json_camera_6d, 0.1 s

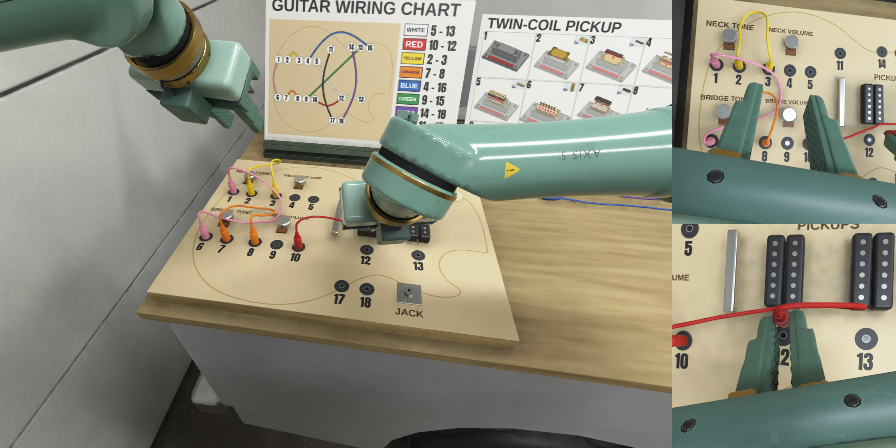R 57 -3 474, -5 21 98, 100 -6 6, 10. L -124 -135 423, 18 17 97, 96 20 -21, 33. Base. Head 0 43. Camera 406, 0 -73 -68
{"right": {"position": [0.057, -0.003, 0.474], "rotation": [-0.074, -0.977, 0.202, 0.996, -0.062, 0.062], "gripper": 0.010}, "left": {"position": [-0.124, -0.135, 0.423], "rotation": [0.226, -0.965, 0.130, 0.958, 0.196, -0.210], "gripper": 0.033}, "base": [0.000, 0.000, 0.000], "head": [0.001, 0.752]}

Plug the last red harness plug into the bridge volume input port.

{"right": {"position": [0.051, 0.013, 0.478], "rotation": [-0.036, -0.978, 0.205, 0.999, -0.030, 0.029], "gripper": 0.000}, "left": {"position": [-0.124, -0.135, 0.423], "rotation": [0.226, -0.965, 0.130, 0.958, 0.196, -0.211], "gripper": 0.033}, "base": [0.000, 0.000, 0.000], "head": [0.001, 0.752]}
